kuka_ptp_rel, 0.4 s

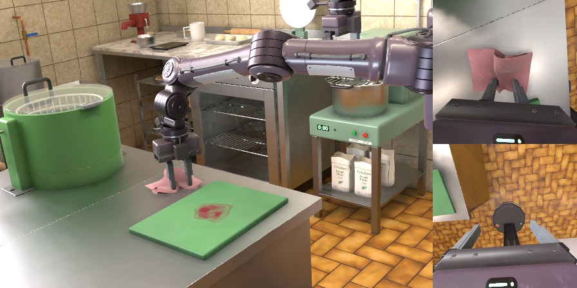R joints 162 4 -124 107 -37 61 -159, 374 30 1152, 0 0 -100, 0 -100 0, 110. L joints 97 28 -127 38 -73 30 78, 633 388 894, 0 0 -100, -41 -91 0, 34. Torso joints 710. Camera -353 1247 1443, 66 -67 -33, -73 -68 -9

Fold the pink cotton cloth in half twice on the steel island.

L: PTP_REL {A1 -0.25, A2 -0.30, A3 -0.16, A4 -0.61, A5 -0.04, A6 0.50, A7 -0.23}
L: GRIP(27.6)
